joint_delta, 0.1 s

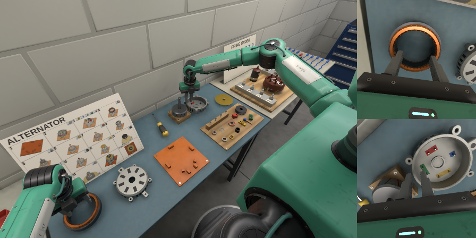R joints 100 20 -120 68 -70 70 -120, 724 -147 62, -1 1 -100, -31 -95 0, 18. L joints 94 86 -103 106 -93 81 25, 473 540 62, 0 0 -100, 7 -100 0, 56. Torso joints 644. Base. Camera 112 369 700, 57 -41 -71, -58 -82 1

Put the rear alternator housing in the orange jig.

R479489499484493488499500 L500500500499500500500500 B500500500
